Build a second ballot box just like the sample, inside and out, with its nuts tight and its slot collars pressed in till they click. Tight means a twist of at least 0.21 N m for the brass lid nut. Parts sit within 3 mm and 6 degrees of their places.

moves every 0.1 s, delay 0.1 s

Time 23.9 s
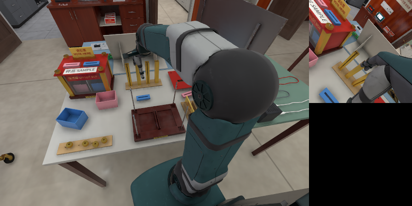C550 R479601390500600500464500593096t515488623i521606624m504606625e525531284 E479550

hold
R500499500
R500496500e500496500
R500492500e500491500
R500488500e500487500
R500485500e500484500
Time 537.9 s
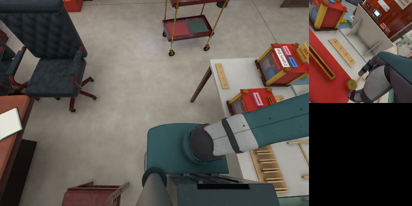C566 R679673298501600498597500523027t515518624i515576625m506544574e600550277 E500566

hold
R500499499500500500500
hold
R501503500
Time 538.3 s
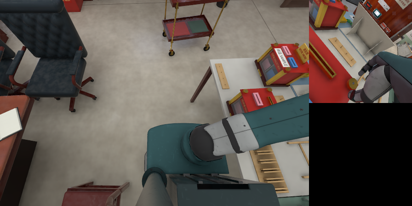C566 R679673298501600498597500523027t515518624i515576625m506544574e600550277 E500566

R500507501
R500509501
R500510500500500501500
R500508500
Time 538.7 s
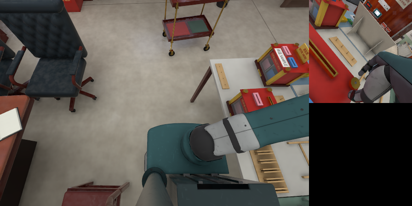C566 R679677298500600498597500523027t515518624i515576625m506544574e602552278 E500566

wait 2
R500500500
hold
Rt500505500i500495500
hold
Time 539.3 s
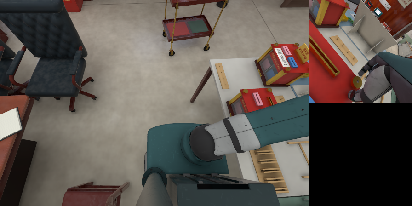C566 R679677298500600498597501523027t515518624i515576625m506544574e603552278 E500566

Rt500505500i500495500
Rt500504500i500495500
Rt500504500i500495500
Rt500504500i500495500
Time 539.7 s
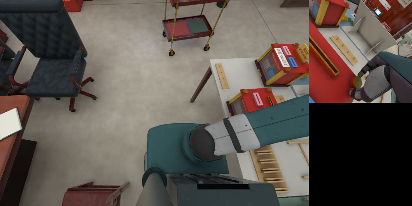C566 R679677298500600498597501523018t515524624i515569625m506544574e603552278 E500566

Rt500504500i500495500
Rt500504500i500499500
Rt500502499i500496499
Rt501507498i501491498m500500498
Rt501512497i502486496m500500497
Rt501513497i502485496m500500497
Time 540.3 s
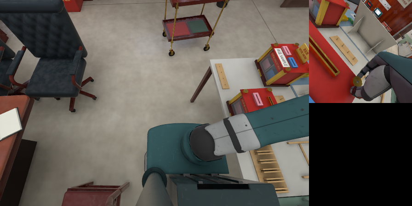C566 R679678298500600498597501523012t515528624i515566625m507544572e603552278 E500566

Rt501514497i502485496m500500497
Rm500500497
Rm500500497
Rt502514496m500500497
hold
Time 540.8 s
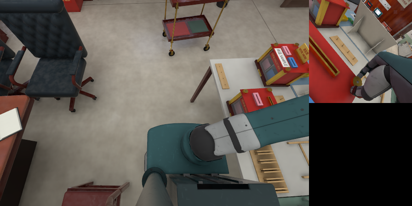C566 R679677298500600498597501523012t515528624i515566626m507544568e603552278 E500566

Rm500500497
hold
Rm500500497
hold
hold
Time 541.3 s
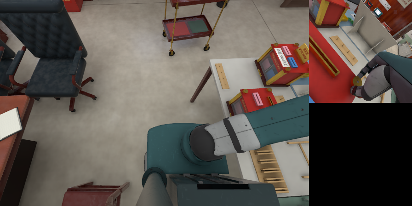C566 R679677298500600498597501523012t515528624i515566626m507544563e603552278 E500566

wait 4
Rt501508498i501493498m500500501
Rt500496500i500504500m500500502
Rt498495500i502505500m500500503
Rt493497500i507502500m500500503
Rt487502500i513497500
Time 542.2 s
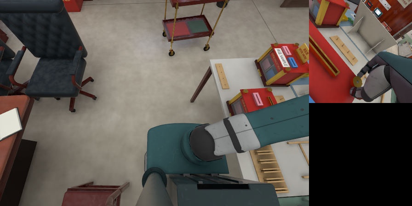C566 R679677298500600498597501523018t512524624i518570626m507544566e603552278 E500566

Rt485507500i514493500m500500502
Rt490509500i509492500
Rt499510500i501491499m500500502
Rt508513499i494487497
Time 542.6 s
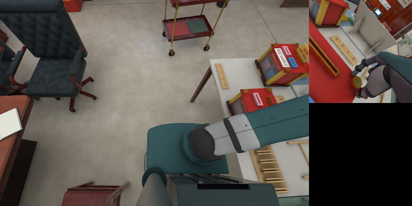C566 R679677298500600498597501523005t498533624i531561626m507544568e603552278 E500566

Rt512515498i492485495
Rt513509499i494489496
Rt513508499i494490496
Rt513508498i493490496m500500501
